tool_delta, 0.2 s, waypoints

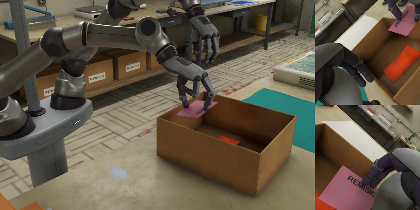R 112 406 897, 15 98 -11, 82 -19 -54, 50, tips 17 16 137, 25 78 137, 5 87 138, -11 28 72. L 162 351 1164, 2 100 -4, -55 4 83, 34, tips 17 -26 136, 25 -76 138, 6 -77 137, -11 -31 88. Camera 608, 0 42 91, 100 0 0

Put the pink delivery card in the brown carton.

R547491517500500502486t500509499i501500500m500493498r500500500 L500499501500500500501t500501500i500501500m500499500r500500500
